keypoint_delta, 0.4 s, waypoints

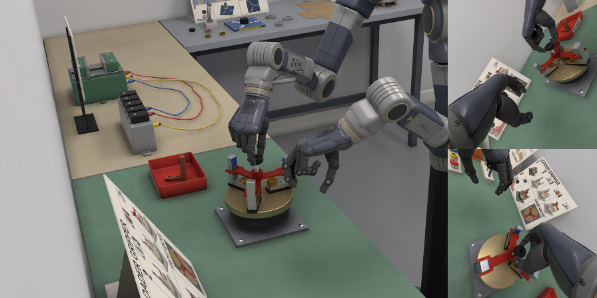R 24 647 1267, 0 100 0, -45 0 -89, 15, tips 15 26 124, 15 66 125, 6 45 63, -11 42 56, -22 42 51. L 125 632 1101, -23 97 -11, 95 20 -22, 46, tips 15 -16 125, 24 -77 125, 6 -77 125, -10 -40 66, -21 -39 59. Base. Camera 1673, -3 44 90, 100 8 0

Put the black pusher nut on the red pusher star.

R499507502493500484507499510t501508498i500493499m500500500r501500500l501499501 L500501501504500498495498500t500499500i500499500m500500500r500499499l500500500 B500500500
